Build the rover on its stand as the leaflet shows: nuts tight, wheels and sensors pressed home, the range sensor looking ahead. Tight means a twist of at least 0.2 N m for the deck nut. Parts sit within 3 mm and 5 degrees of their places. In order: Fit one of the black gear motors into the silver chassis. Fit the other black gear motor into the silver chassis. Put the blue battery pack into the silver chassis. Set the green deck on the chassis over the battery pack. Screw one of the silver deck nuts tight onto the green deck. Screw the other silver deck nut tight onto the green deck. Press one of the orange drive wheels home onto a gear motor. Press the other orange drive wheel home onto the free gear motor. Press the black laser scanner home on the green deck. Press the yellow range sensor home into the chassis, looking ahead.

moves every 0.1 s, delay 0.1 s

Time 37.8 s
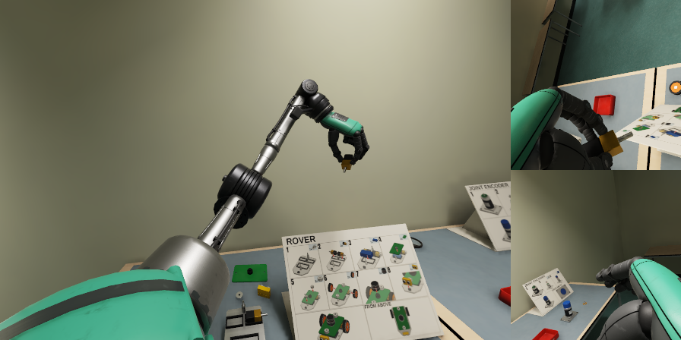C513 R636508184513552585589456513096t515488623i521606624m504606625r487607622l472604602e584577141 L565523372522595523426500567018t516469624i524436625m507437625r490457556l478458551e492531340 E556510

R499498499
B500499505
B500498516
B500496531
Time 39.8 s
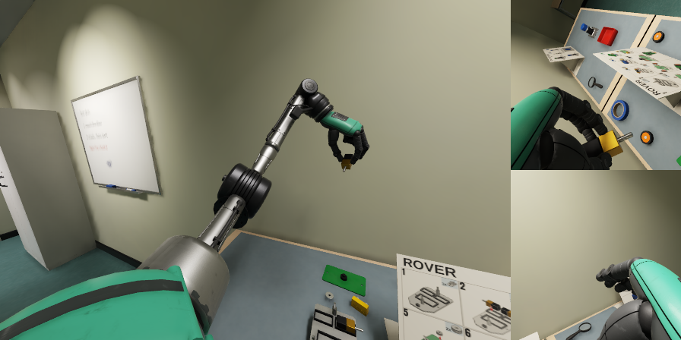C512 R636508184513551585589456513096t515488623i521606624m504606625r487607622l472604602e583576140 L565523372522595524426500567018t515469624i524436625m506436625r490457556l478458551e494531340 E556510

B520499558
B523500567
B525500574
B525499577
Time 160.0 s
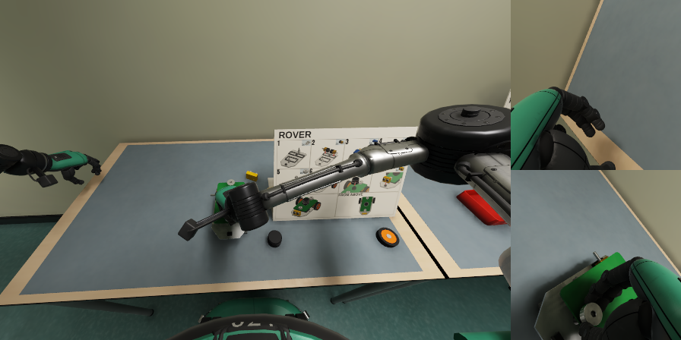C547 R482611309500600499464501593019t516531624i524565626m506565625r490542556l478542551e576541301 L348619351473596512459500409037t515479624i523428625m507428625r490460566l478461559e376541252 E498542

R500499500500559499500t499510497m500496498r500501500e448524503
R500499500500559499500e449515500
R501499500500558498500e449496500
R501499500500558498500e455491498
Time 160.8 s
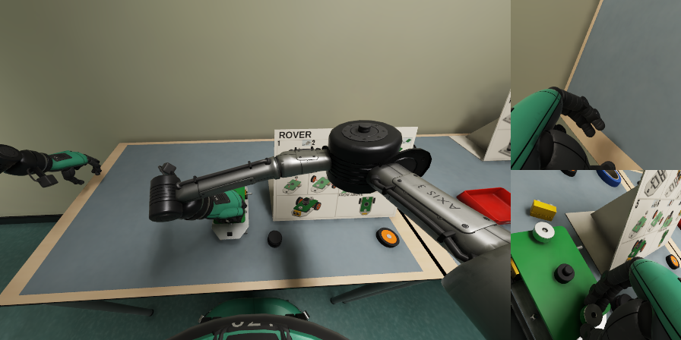C547 R482611309500600500584500554019t514530624i524563625m507564624r490543556l478542551e542548302 L348619351473596512459500409037t515479624i523428625m507428625r490460566l478461559e376541251 E498542

R501499500
Rt500506498i500497499m500498499
R502499500500498500500t500499500i500499500m500499500
Ri500501500m500501500
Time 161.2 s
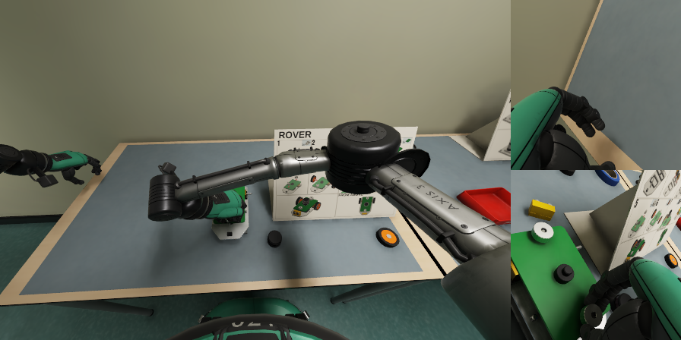C547 R482611309500600500584500554020t514529624i524563625m507564624r490543556l478542551e542548302 L348619351473596512459500409037t515479624i523428625m507428625r490460566l478461559e376541252 E498542

R501499499500498500500t500499500i500502500m500502500
R500500499500487500500t500499500i500503500m500503500e507502501
R501500500500466500500m500502500
R501500500500450501500
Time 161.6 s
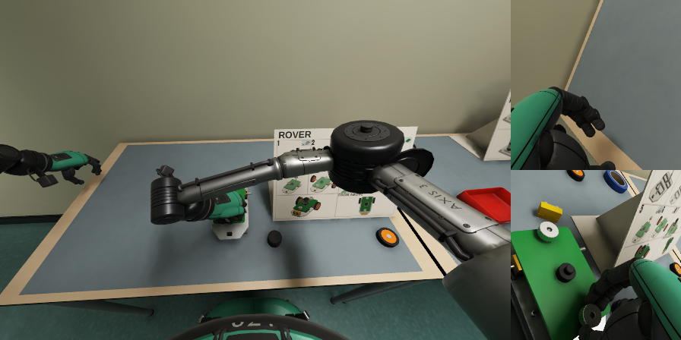C547 R482611309500600500576500565024t515527624i524566625m507567624r490543556l478542551e543548302 L348619351473596512459500409037t515479624i523428625m507428625r490460566l478461559e376541252 E498542

R502499500501443501500
R502499499501442501500e542473503
R502499499500441500500i500501500
R501499500500441500500t500499500r500499502l500499501e548475495
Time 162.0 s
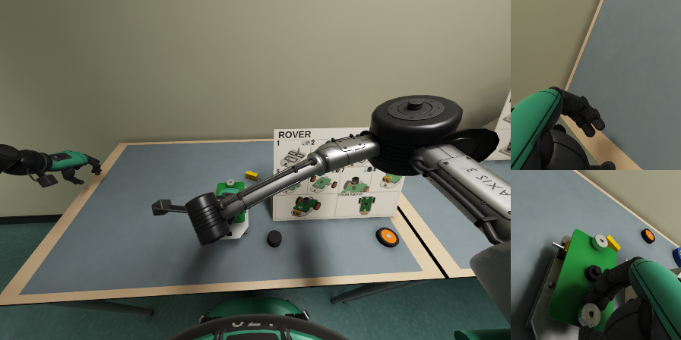C547 R483611309500600500506500600025t515526624i524567625m507567624r490543556l478542551e557539304 L348619351473596512459500409037t515479624i523428625m507428625r490460566l478461559e376541252 E498542

R501500500500441501500r500500503
R501499500499441501500r500500503l500499501e543475489
R502500500499441501500m500501501r500500503l501498503
R501499501499450501500e513468492
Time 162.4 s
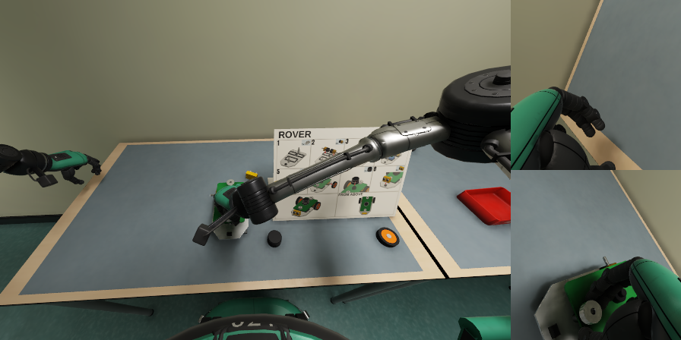C548 R483611309502600500430501571027t515526624i524569626m507567624r490543559l478541552e575529301 L348619351473596512459500409037t515479624i523428625m507428625r490460566l478461559e376541252 E498542

R500498501499466502500
R499499501500479501500r500499501l500500501
R500500500500484501500i499498499e488475498
R501499500499484501500i499498499l500501501e480469497
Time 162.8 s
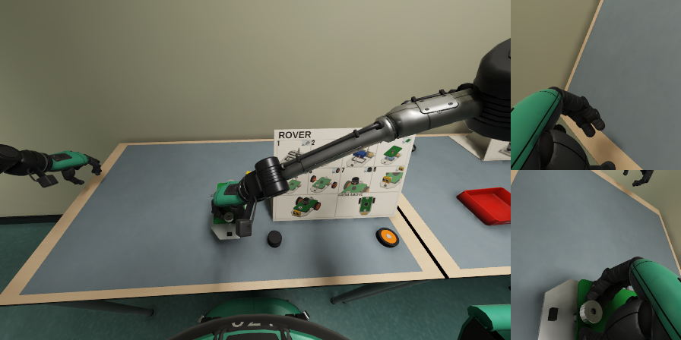C547 R483611309501600500405501532028t515526624i524569626m507568625r490542561l478539555e578519299 L348619351473596512459500409037t515479624i523428625m507428625r490460566l478461559e376541252 E498542

R501499500499484500500r500499501e476472497
R500499502500485500500m500499499
R499499501501482500500i500497500
R499499500500476500500i500497500e533556506
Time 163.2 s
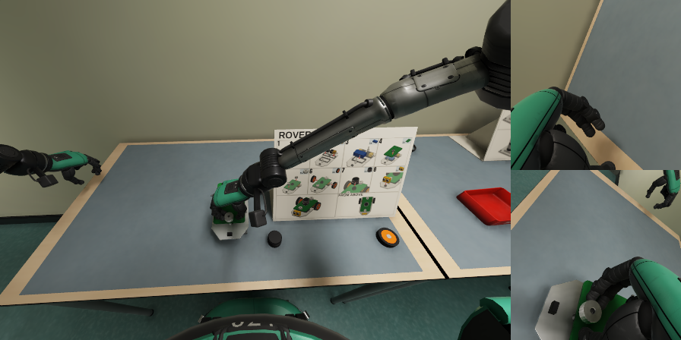C547 R483611310501600500400500510028t515526624i523569625m507568625r490541562l478540556e570509298 L348619351473596512459500409037t515479624i523428625m507428625r490460566l478461559e376541252 E498542

R501500500499470500500e532569504
R502500501500468501500i501500500e517562501
R501499501500461501500
R500500500500451500500
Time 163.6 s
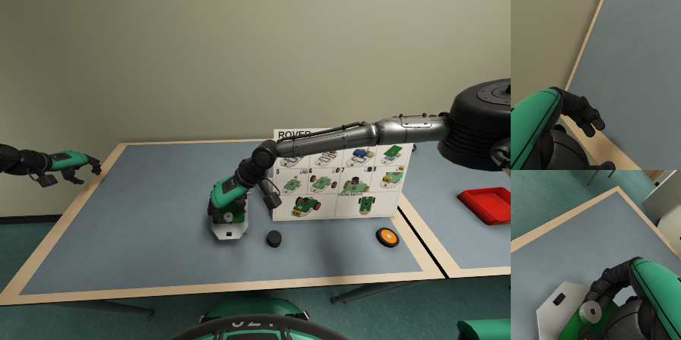C548 R483611309500600500405500469028t515526624i524569626m506568625r490541562l478540556e580532300 L348619351473596512459500409037t515479624i523428625m507428625r490460566l478461559e376541251 E498542

R499500500500443500500i499498499m500499500
R499500500500441500500e450513509
R499500500500441500500i499499500
R499500500500441500500e445500503
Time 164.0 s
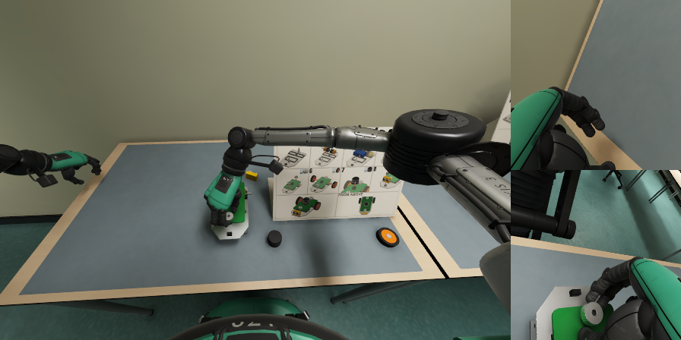C547 R483611310500600500456500410028t515526624i524568625m506568625r490541562l478540556e567543303 L348619351473596512459500409037t515479624i523428625m507428625r490460566l478461559e376541252 E498542

R500500499500455500500m500499500
R500499500501478499500
Ri500501500r500500501l500500501
Rm500501500r500500502l501499502
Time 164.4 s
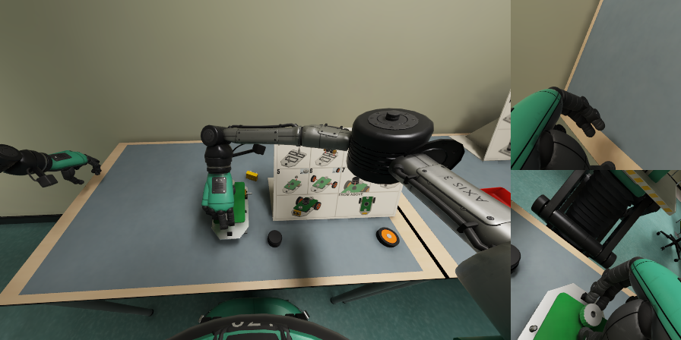C547 R483611310500600499505499400027t515526624i523567625m506567625r490541562l478540556e551544304 L348619351473596512459500409037t515479624i523428625m507428625r490460566l478461559e376541252 E498542

Rl501499503
Rr500500502l500500502
Rt500503500i500497500m500497500r500499502l500500502
Rt500505500i500495500m500496500
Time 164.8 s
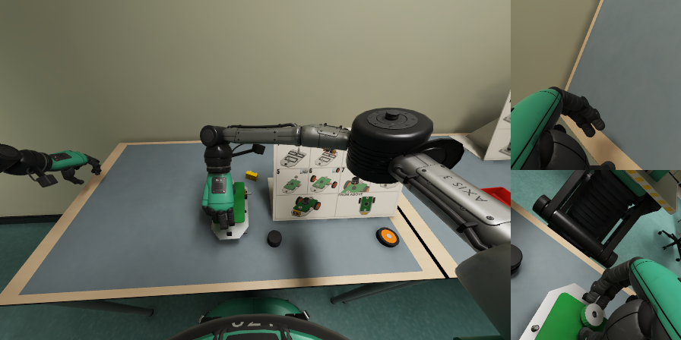C547 R482611310500600500505500400028t515526624i523568625m506568625r490541565l478539559e550543304 L348619351473596512459500409037t515479624i523428625m507428625r490460566l478461559e376541252 E498542

R500500499500501500500m500495500
R501500500500502500500t500504500m500501500
R501500500500507500500t501502499m500499499
R501500501500525500500t501507498i500497499m500496498r500501498l500500498e523499501
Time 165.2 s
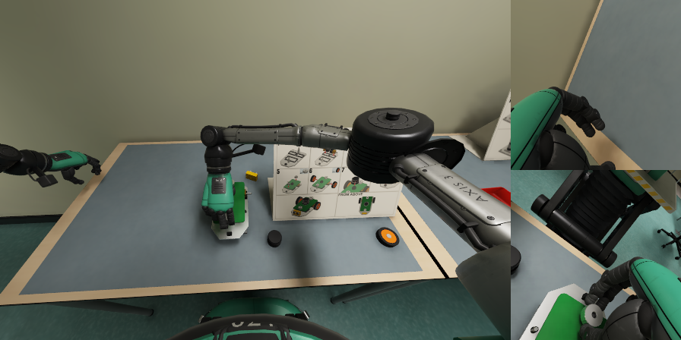C547 R482611310500600500503500400021t514530624i523565626m506567625r490540566l479539560e551544304 L348619351473596512459500409037t515479624i523428625m507428625r490460566l478461559e376541252 E498542

R501500500500544500500t502511497i499494498m499493498r500500497l501500497
R502500500500555500500r500500497e552497496
R502499501500558500500i499493498m500493498r500500497l501501497
R502499501500559500500r500500497e550486490
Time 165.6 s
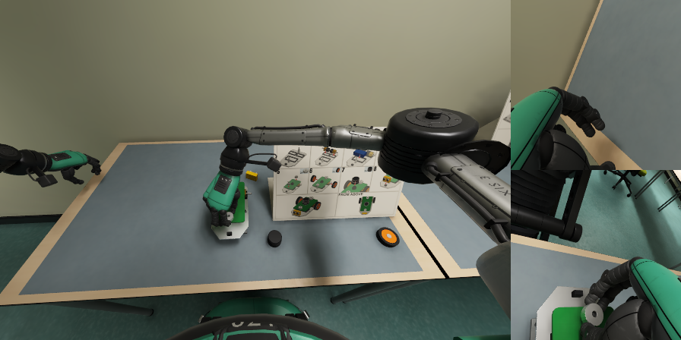C547 R483611309501600500444501417019t515531624i523565625m506566625r490540563l479539557e564543303 L348619351473596512459500409037t515479624i523428625m507428625r490460566l478461559e376541252 E498542

R501500501500557501500r500500497l500500498e540476491
R501500501500547501500r500500497l500500498
R502499501500537501500e511467496
R502500501501531500500r500501497l500501498
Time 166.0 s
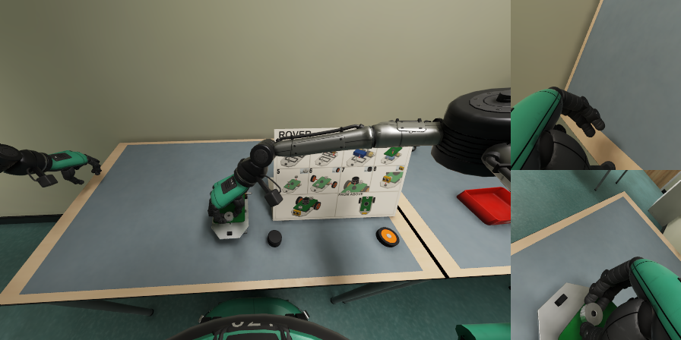C547 R483611309500600500403500475019t515531624i524564625m507565625r490540559l479540554e580535300 L348619351473596512459500409037t515479624i523428625m507428625r490460566l478461559e376541252 E498542

R502500501501529500500
R502500500500528500500e495476498
R502500500500527500500t499509497r499501499l500501499e505497498
R502500500500526500500
